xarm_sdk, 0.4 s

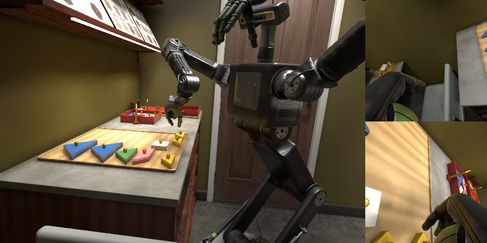R 342 -166 958, -29 -18 -94, 52 -86 1, 14, tips 15 27 124, 15 67 126, 6 44 74, -10 40 66, -21 39 60. L 343 257 1274, 0 0 -100, -100 0 0, 96, tips 15 12 123, 21 -106 124, 4 -106 125, -13 -107 122, -28 -104 102. Base. Camera 705 790 1196, -38 -90 -22, -93 38 4
right.set_servo_cartesian([342.3, -166.0, 958.2, 179.5, 20.1, 30.9])
right.set_gripper_position(120)
right.move_thumb(14.9, 26.6, 124.0)
right.move_index(14.9, 66.6, 125.6)
right.move_middle(6.5, 43.6, 73.9)
right.move_ring(-9.7, 40.5, 65.6)
right.move_little(-21.3, 39.1, 59.8)
left.set_servo_cartesian([343.0, 256.5, 1274.4, 179.9, -0.1, -89.9])
left.set_gripper_position(850)
left.move_thumb(15.0, 12.0, 123.1)
left.move_index(21.1, -105.7, 124.2)
left.move_middle(4.0, -106.2, 125.3)
left.move_ring(-12.6, -106.9, 121.5)
left.move_little(-28.2, -104.4, 102.2)
base.move(0.0, 0.0, 0.0)

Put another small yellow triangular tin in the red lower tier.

right.set_servo_cartesian([341.8, -142.0, 935.1, 180.0, 19.8, 30.0])
right.set_gripper_position(119)
right.move_thumb(14.9, 25.8, 123.8)
right.move_index(14.8, 66.4, 125.6)
right.move_middle(6.1, 43.7, 73.6)
right.move_ring(-9.7, 40.2, 65.0)
right.move_little(-21.4, 39.5, 59.4)
left.set_servo_cartesian([343.2, 255.6, 1275.0, 179.9, -0.2, -89.9])
base.move(0.0, 0.1, 0.0)
